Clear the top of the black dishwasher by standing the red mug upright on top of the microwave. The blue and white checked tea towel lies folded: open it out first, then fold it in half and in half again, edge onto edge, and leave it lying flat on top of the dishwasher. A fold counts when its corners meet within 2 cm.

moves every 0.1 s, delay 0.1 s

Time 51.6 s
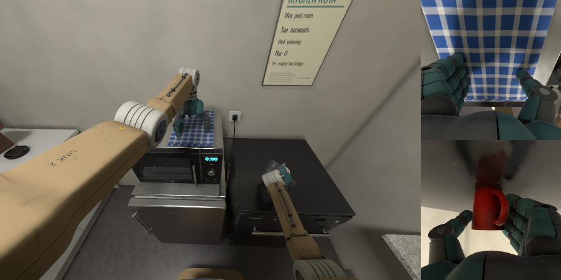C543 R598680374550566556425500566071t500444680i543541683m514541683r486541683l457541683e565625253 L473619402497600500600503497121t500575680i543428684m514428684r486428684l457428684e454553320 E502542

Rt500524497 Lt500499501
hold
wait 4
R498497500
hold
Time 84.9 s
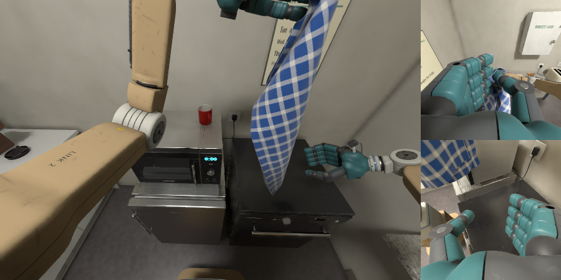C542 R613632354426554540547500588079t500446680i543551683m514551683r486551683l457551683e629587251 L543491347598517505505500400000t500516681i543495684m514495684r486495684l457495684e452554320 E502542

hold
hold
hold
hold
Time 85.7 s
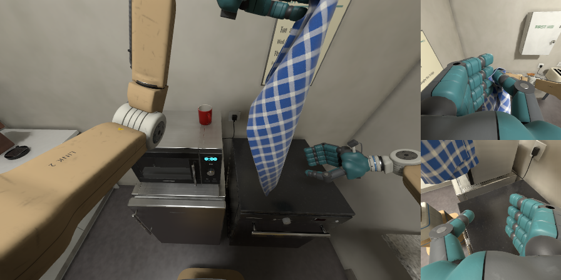C542 R613632354426554540547500588079t500446680i543551683m514551683r486551683l457551683e629587251 L543491347598517505505500400000t500516681i543495684m514495684r486495684l457495684e452554320 E502542

hold
hold
hold
hold
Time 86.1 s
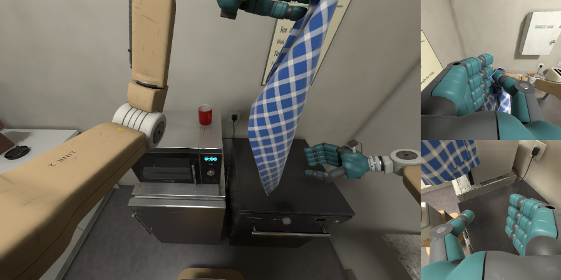C542 R613632354426554540547500588079t500446680i543551683m514551683r486551683l457551683e629587251 L543491347598517505505500400000t500516681i543495684m514495684r486495684l457495684e452554320 E502542

hold
hold
hold
hold
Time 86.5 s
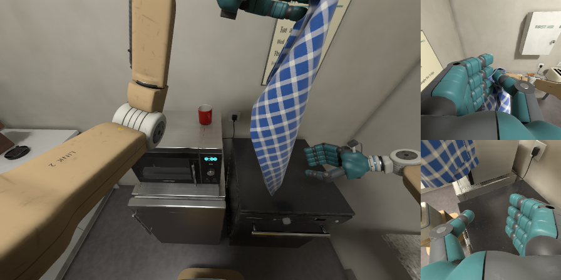C542 R613632354426554540547500588079t500446680i543551683m514551683r486551683l457551683e629587251 L543491347598517505505500400000t500516681i543495684m514495684r486495684l457495684e452554320 E502542

hold
hold
hold
hold
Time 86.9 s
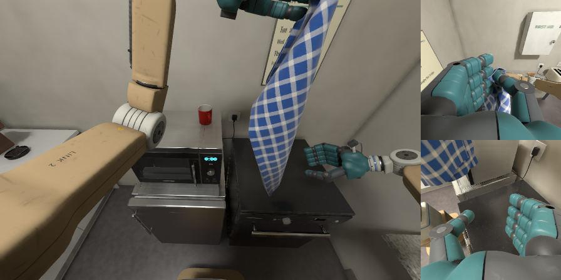C542 R613632354426554540547500588079t500446680i543551683m514551683r486551683l457551683e629587251 L543491347598517505505500400000t500516681i543495684m514495684r486495684l457495684e452554320 E502542

hold
hold
hold
hold
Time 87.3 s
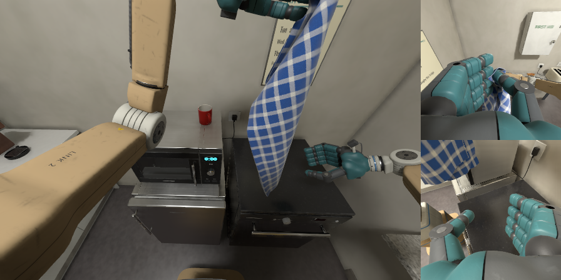C542 R613632354426554540547500588079t500446680i543551683m514551683r486551683l457551683e629587251 L543491347598517505505500400000t500516681i543495684m514495684r486495684l457495684e452554320 E502542

hold
hold
hold
hold
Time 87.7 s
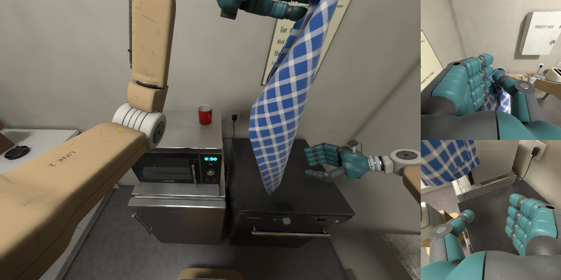C542 R613632354426554540547500588079t500446680i543551683m514551683r486551683l457551683e629587251 L543491347598517505505500400000t500516681i543495684m514495684r486495684l457495684e452554320 E502542

hold
hold
hold
hold
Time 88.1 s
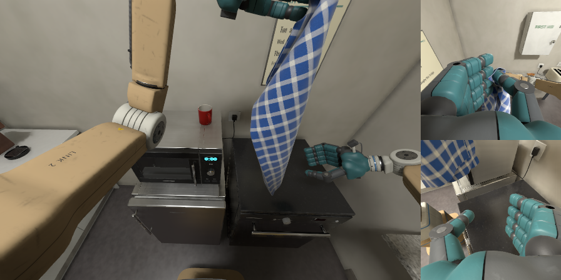C542 R613632354426554540547500588079t500446680i543551683m514551683r486551683l457551683e629587251 L543491347598517505505500400000t500516681i543495684m514495684r486495684l457495684e452554320 E502542

hold
hold
hold
hold
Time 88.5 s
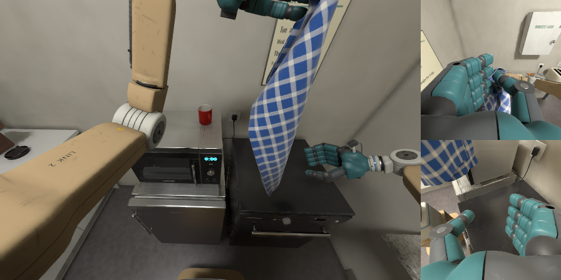C542 R613632354426554540547500588079t500446680i543551683m514551683r486551683l457551683e629587251 L543491347598517505505500400000t500516681i543495684m514495684r486495684l457495684e452554320 E502542

hold
hold
hold
hold
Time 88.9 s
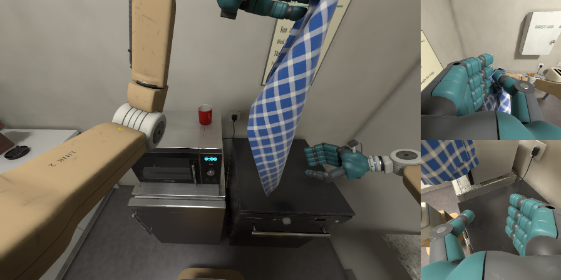C542 R613632354426554540547500588079t500446680i543551683m514551683r486551683l457551683e629587251 L543491347598517505505500400000t500516681i543495684m514495684r486495684l457495684e452554320 E502542

hold
hold
hold
hold
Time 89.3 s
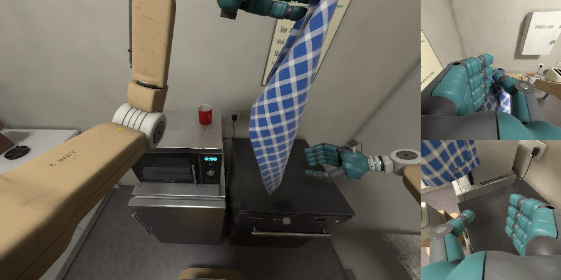C542 R613632354426554540547500588079t500446680i543551683m514551683r486551683l457551683e629587251 L543491347598517505505500400000t500516681i543495684m514495684r486495684l457495684e452554320 E502542

hold
hold
hold
hold
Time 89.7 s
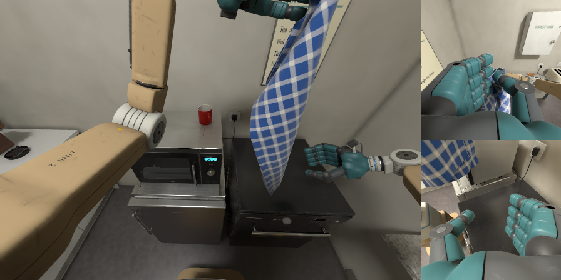C542 R613632354426554540547500588079t500446680i543551683m514551683r486551683l457551683e629587251 L543491347598517505505500400000t500516681i543495684m514495684r486495684l457495684e452554320 E502542

hold
hold
hold
hold
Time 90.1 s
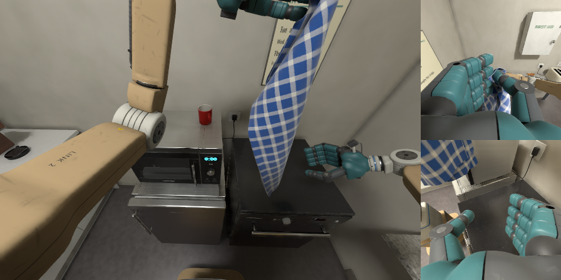C542 R613632354426554540547500588079t500446680i543551683m514551683r486551683l457551683e629587251 L543491347598517505505500400000t500516681i543495684m514495684r486495684l457495684e452554320 E502542

hold
hold
hold
hold
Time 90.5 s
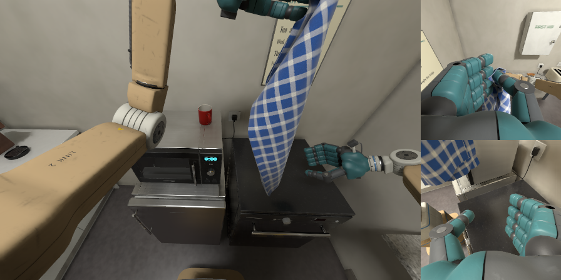C542 R613632354426554540547500588079t500446680i543551683m514551683r486551683l457551683e629587251 L543491347598517505505500400000t500516681i543495684m514495684r486495684l457495684e452554320 E502542

hold
hold
hold
hold
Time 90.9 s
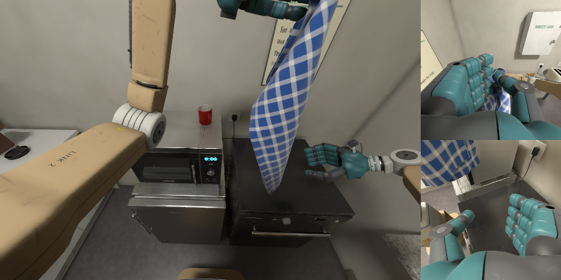C542 R613632354426554540547500588079t500446680i543551683m514551683r486551683l457551683e629587251 L543491347598517505505500400000t500516681i543495684m514495684r486495684l457495684e452554320 E502542

hold
hold
hold
hold
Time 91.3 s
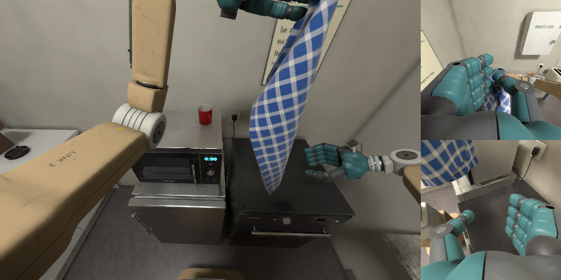C542 R613632354426554540547500588079t500446680i543551683m514551683r486551683l457551683e629587251 L543491347598517505505500400000t500516681i543495684m514495684r486495684l457495684e452554320 E502542

hold
hold
R498497497501500501500 L498498500507502500500
R498497495502500503500 L498497503514503500500
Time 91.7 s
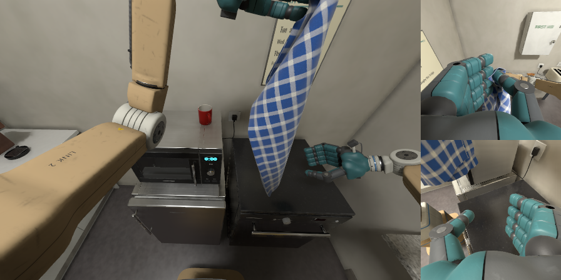C542 R613632354426554540547500588079t500446680i543551683m514551683r486551683l457551683e629587251 L543491347598517505505500400000t500516681i543495684m514495684r486495684l457495684e452554320 E502542

R498498495502500503500 L498496504517504500500
R498499495502499503500 L498496504517503501500
R498499495502499503500 L498496504517503501500
R498498495502500503500 L498496503517503501500
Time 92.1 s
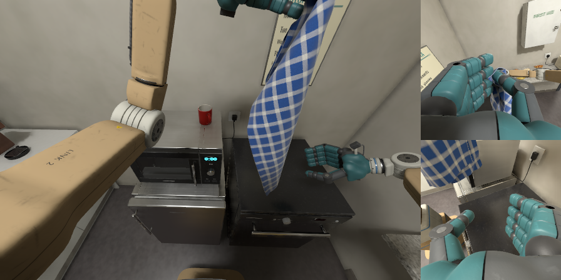C542 R613632353424550540547500588079t500446680i543551683m514551683r486551683l457551683e629587250 L543490349598517504500523403000t500516681i543495684m514495684r486495684l457495684e451552321 E502542

R498498494501500503500 L498496503517503501500
R498498494501499503500 L498496503517503501500
R497498494502499503500 L498496503517503500500
R497498495502500503500 L498497504517503500500
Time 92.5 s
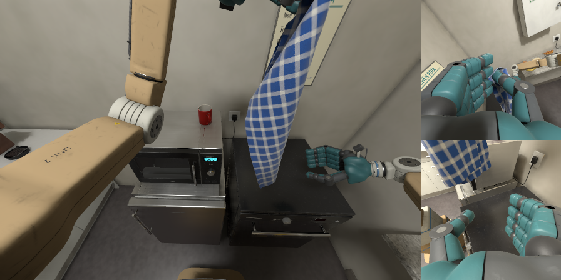C542 R613632351421546541546500589079t500446680i543551683m514551683r486551683l457551683e628588249 L543489351598519504495546412000t500516681i543495684m514495684r486495684l457495684e451550321 E502542

R497498495502500503500 L498497503517504501500
R498498495502499503500 L499496503517504501500
R498498495502499504500 L499496503517503501500
R498498495502500503500 L498496504517503501500
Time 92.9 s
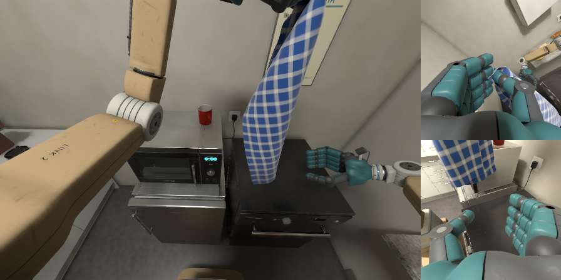C542 R612632350419541541545500589079t500446680i543551683m514551683r486551683l457551683e628589249 L543489354598519503489567427000t500516681i543495684m514495684r486495684l457495684e451548322 E502542

R497498494501500503500 L498496504517503501500
R497498494501500503500 L498496503517503500500
R497498495502499503500 L498496503517503500500
R498498495502499503500 L498496503517503501500
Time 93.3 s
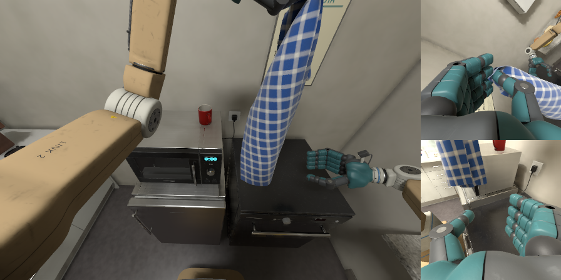C542 R611632348416536542545501589079t500446680i543551683m514551683r486551683l457551683e627590248 L543488356598520503485583447000t500516680i543495684m514495684r486495684l457495684e450546322 E502542

R498498495502500503500 L498496503517503501500
R498498494502500503500 L498497504517503501500
R497498494502499503500 L498496503517503501500
R497498495502499503500 L498496503517503501500
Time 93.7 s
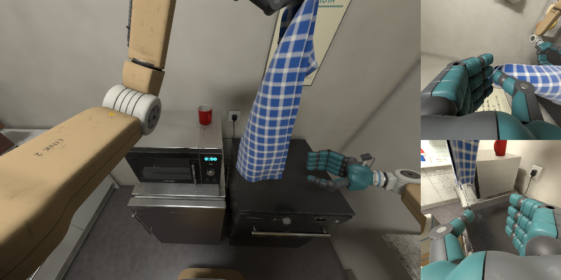C542 R611632347415530542544500590079t500446680i543551683m514551683r486551683l457551683e627591248 L543487358598521504481594471000t500516680i543495684m514495684r486495684l457495684e450543322 E502542

R497498496501500503500 L499496503517503500500
R497498495501500503500 L499496504516503500500
R497498494502499503500 L498496503516503501500
R498498494502499503500 L498497503516503501500
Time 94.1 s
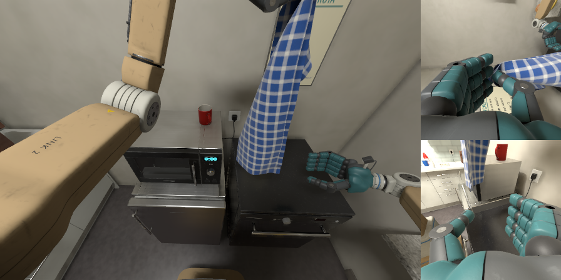C542 R611633345413525542544500590079t500446680i543551683m514551683r486551683l457551683e626592248 L543486361598521504479598496000t500516680i543495684m514495684r486495684l457495684e450541322 E502542

L498497501511502500500
L498498499
hold
hold
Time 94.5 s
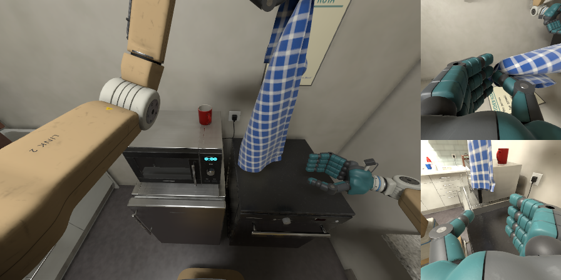C542 R611633344412522542543500590079t500446680i543551683m514551683r486551683l457551683e625592249 L543486362598522504478597512000t500516680i543495684m514495684r486495684l457495684e450540322 E502542

hold
hold
hold
hold
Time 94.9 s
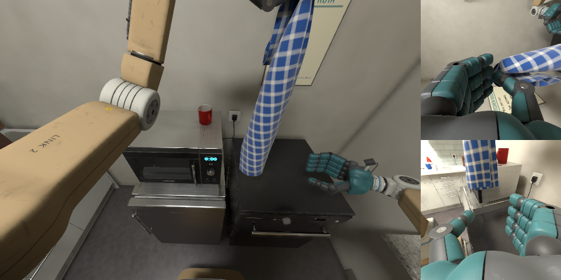C542 R611633344412522542543500590079t500446680i543551683m514551683r486551683l457551683e625592249 L543486362598522505478597512000t500516680i543495684m514495684r486495684l457495684e450540322 E502542

hold
L498498497
hold
hold
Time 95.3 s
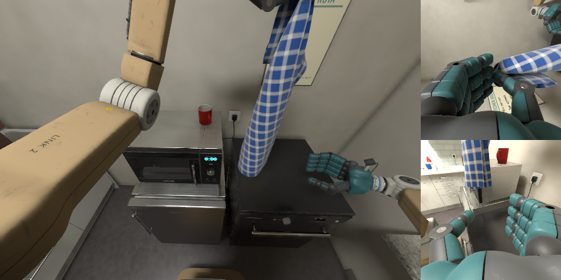C542 R611633344412522542543500590079t500446680i543551683m514551683r486551683l457551683e625592249 L543486362598522505478597512000t500516680i543495684m514495684r486495684l457495684e450540322 E502542

hold
hold
hold
hold
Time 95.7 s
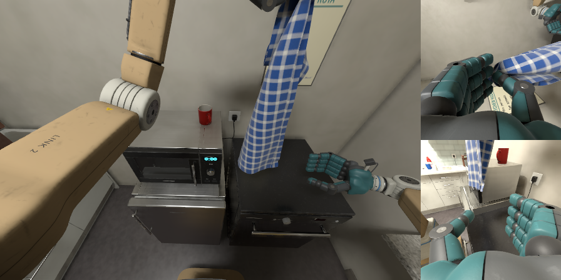C542 R611633344412522542543500590079t500446680i543551683m514551683r486551683l457551683e625592249 L543486362598522505478597512000t500516680i543495684m514495684r486495684l457495684e450540322 E502542

hold
hold
hold
hold
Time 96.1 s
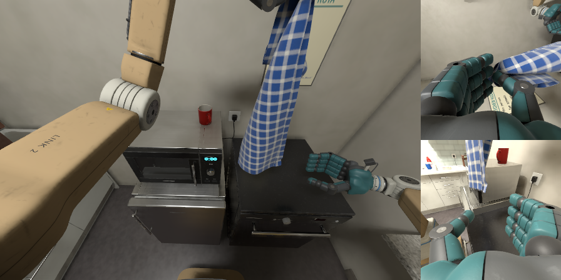C542 R611633344412522542543500590079t500446680i543551683m514551683r486551683l457551683e625592249 L543486362598522505478597512000t500516680i543495684m514495684r486495684l457495684e450540322 E502542

hold
hold
hold
hold
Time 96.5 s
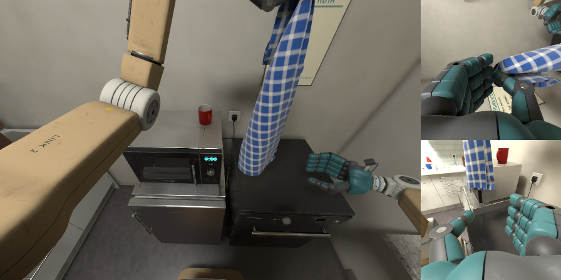C542 R611633344412522542543500590079t500446680i543551683m514551683r486551683l457551683e625592249 L543486362598522505478597512000t500516680i543495684m514495684r486495684l457495684e450540322 E502542

hold
hold
hold
hold
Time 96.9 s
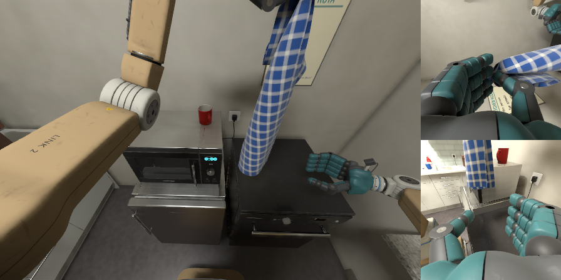C542 R611633344412522542543500590079t500446680i543551683m514551683r486551683l457551683e625592249 L543486362598522505478597512000t500516680i543495684m514495684r486495684l457495684e450540322 E502542

hold
hold
hold
hold
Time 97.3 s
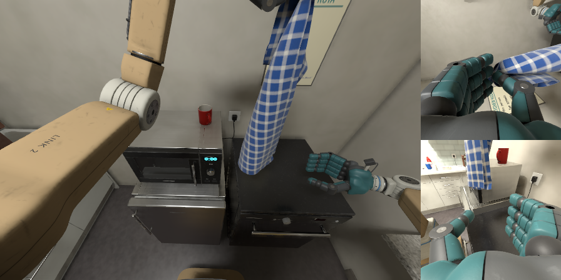C542 R611633344412522542543500590079t500446680i543551683m514551683r486551683l457551683e625592249 L543486362598522505478597512000t500516680i543495684m514495684r486495684l457495684e450540322 E502542

hold
hold
hold
hold
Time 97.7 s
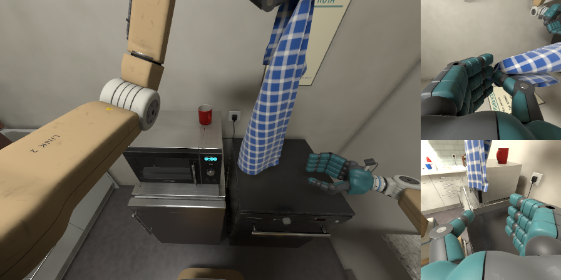C542 R611633344412522542543500590079t500446680i543551683m514551683r486551683l457551683e625592249 L543486362598522505478597512000t500516680i543495684m514495684r486495684l457495684e450540322 E502542

hold
hold
hold
hold
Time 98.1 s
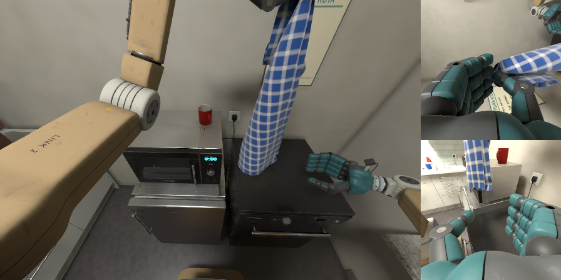C542 R611633344412522542543500590079t500446680i543551683m514551683r486551683l457551683e625592249 L543486362598522505478597512000t500516680i543495684m514495684r486495684l457495684e450540322 E502542

hold
hold
hold
hold
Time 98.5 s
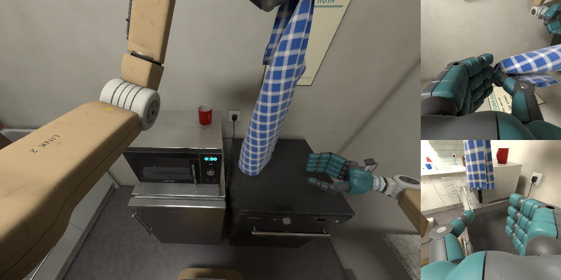C542 R611633344412522542543500590079t500446680i543551683m514551683r486551683l457551683e625592249 L543486362598522505478597512000t500516680i543495684m514495684r486495684l457495684e450540322 E502542

hold
hold
hold
hold
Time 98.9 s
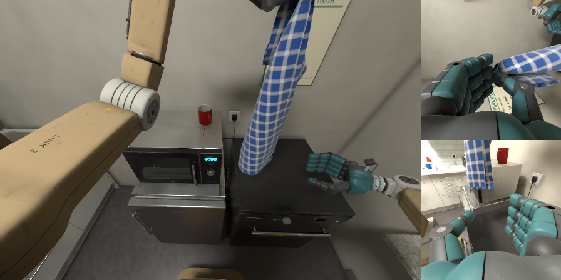C542 R611633344412522542543500590079t500446680i543551683m514551683r486551683l457551683e625592249 L543486362598522505478597512000t500516680i543495684m514495684r486495684l457495684e450540322 E502542

hold
hold
hold
hold
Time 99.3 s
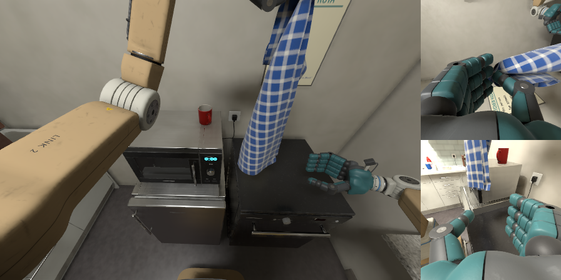C542 R611633344412522542543500590079t500446680i543551683m514551683r486551683l457551683e625592249 L543486362598522505478597512000t500516680i543495684m514495684r486495684l457495684e450540322 E502542

hold
hold
hold
hold
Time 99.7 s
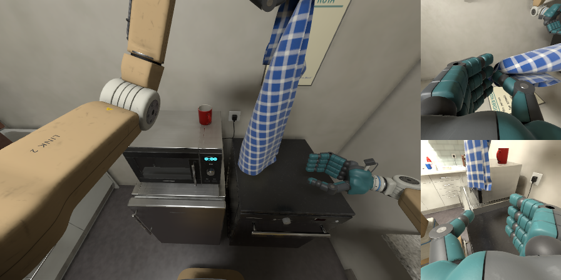C542 R611633344412522542543500590079t500446680i543551683m514551683r486551683l457551683e625592249 L543486362598522505478597512000t500516680i543495684m514495684r486495684l457495684e450540322 E502542

hold
hold
hold
hold
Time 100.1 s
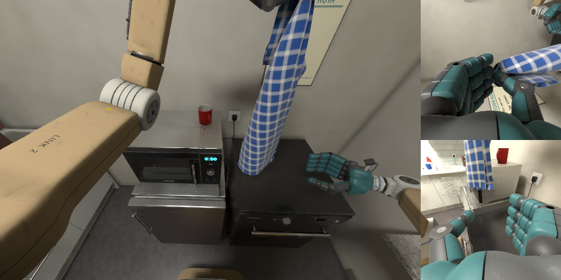C542 R611633344412522542543500590079t500446680i543551683m514551683r486551683l457551683e625592249 L543486362598522505478597512000t500516680i543495684m514495684r486495684l457495684e450540322 E502542

hold
hold
hold
hold
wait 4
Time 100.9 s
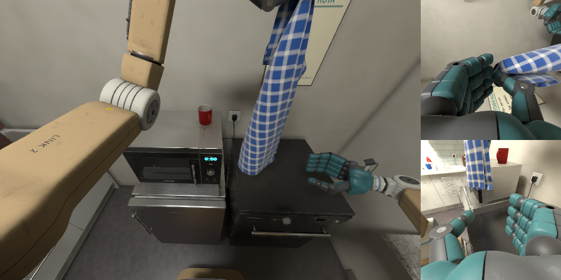C542 R611633344412522542543500590079t500446680i543551683m514551683r486551683l457551683e625592249 L543486362598522505478597512000t500516680i543495684m514495684r486495684l457495684e450540322 E502542

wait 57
R488491503500497500500t500494500i500505500m500505500r500505500l500505500
R477485509500493500500
R471482512500491500500
R472482512500490500500
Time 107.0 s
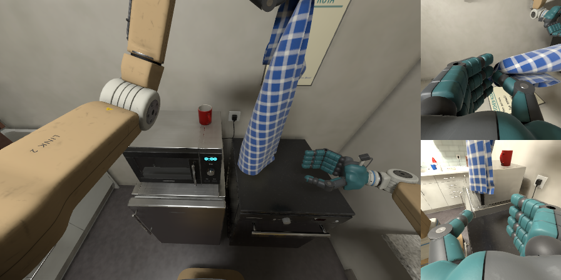C542 R605629347409522536537500593087t500443680i543555683m514555683r486555683l457555683e624593252 L543486362598522505478597512000t500516680i543495684m514495684r486495684l457495684e450540323 E502542

R474482511500491500500
R473482511501491500500
R473483510501491499500
R475483509500492499500 L499498497
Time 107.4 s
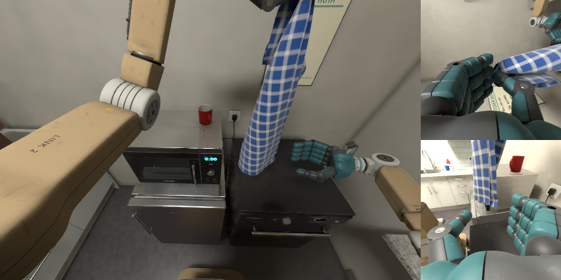C543 R594623352405522523524500597089t500441680i543556683m514556683r486556683l457556683e620592261 L543486362598522505478597512000t500516680i543495684m514495684r486495684l457495684e451540322 E502542

R484488505500495500500
hold
hold
hold
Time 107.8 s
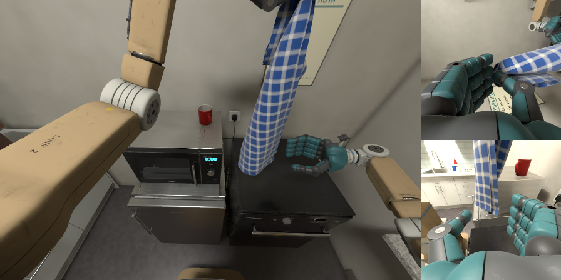C543 R589620354404522517517500598089t500441680i543556683m514556683r486556683l457556683e618591267 L543486362598522505478597512000t500516680i543495684m514495684r486495684l457495684e451540322 E502542

hold
hold
R497497498
hold
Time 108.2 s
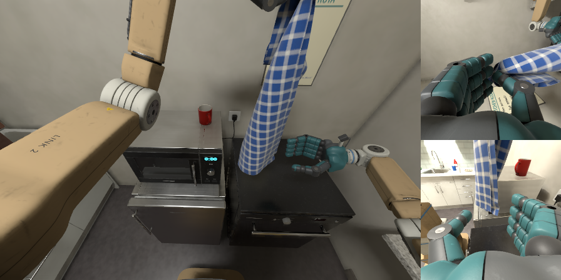C542 R589620354404522517518500598089t500441680i543556683m514556683r486556683l457556683e618591267 L543486362598522505478597512000t500516680i543495684m514495684r486495684l457495684e451540322 E502542

R497498498
R498498498
hold
hold
hold
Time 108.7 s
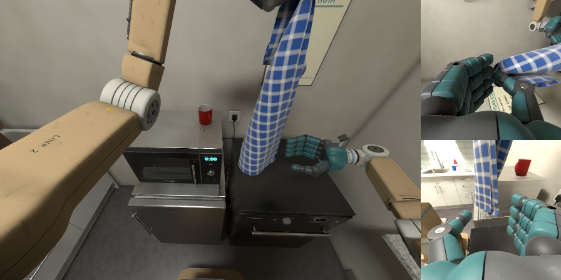C543 R589620354404522517518500598089t500441680i543556683m514556683r486556683l457556683e618592267 L543486362598522505478597512000t500516680i543495684m514495684r486495684l457495684e451540322 E502542

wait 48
R497498498t500501500i500499500m500499500r500499500l500499500
R489499500t500507500i500494500m500494500r500494500l500494500
R481500502t500512500i500488500m500488500r500488500l500488500
R476501503t500512500i500488500m500488500r500488500l500488500
R476502504t500502500i500499500m500499500r500499500l500499500
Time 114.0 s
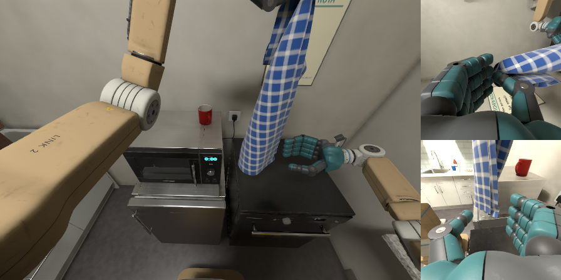C543 R585620355404522517518500598080t500445680i543551683m514551683r486551683l457551683e616593266 L543486362598522505478597512000t500516680i543495684m514495684r486495684l457495684e451540322 E502542

R477502504t500510499i500497500m500497500r500497500l500497500
R477502503500500500500t500504500i500496500m500496500r500496500l500496500
R478502503t500505500
R479501503t500505500i500498500m500498500r500498500l500498500
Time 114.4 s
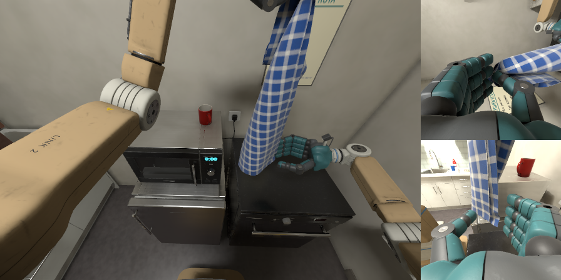C543 R575622357404522517517500598066t500453680i543545683m514545683r486545683l457545683e613597266 L543486362598522505478597512000t500516680i543495684m514495684r486495684l457495684e451540322 E502542

R486499501t500513498i500495499m500495499r500495499l500495499
Rt500502500i500499500m500499500r500499500l500499500
Rt500498500
Rt500501501i500498500m500498500r500498500l500498500
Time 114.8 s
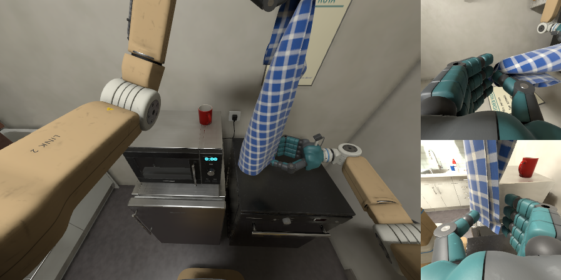C543 R570623359404522517517500598054t500460679i543540683m514540683r486540683l457540683e611599266 L543486362598522505478597512000t500516680i543495684m514495684r486495684l457495684e451540322 E502542

Rt500504501i500495500m500495500r500495500l500495500
hold
Rt500505500i500495500m500495500r500495500l500495500
Rt500505500i500495500m500495500r500495500l500495500
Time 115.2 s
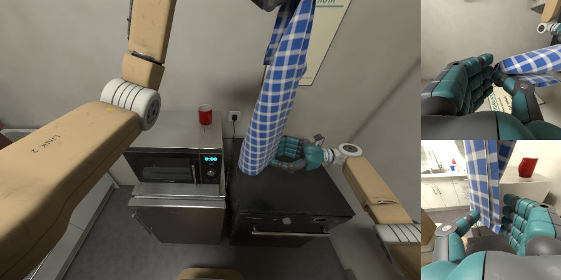C543 R570623359404522517517500598050t500461680i543537683m514537683r486537683l457537683e611599266 L543486362598522505478597512000t500516680i543495684m514495684r486495684l457495684e451540322 E502542

Rt500505500
Rt500505500i500496500m500496500r500496500l500496500
Rt500505500i500496500m500496500r500496500l500496500
Rt500505500i500496500m500496500r500496500l500496500
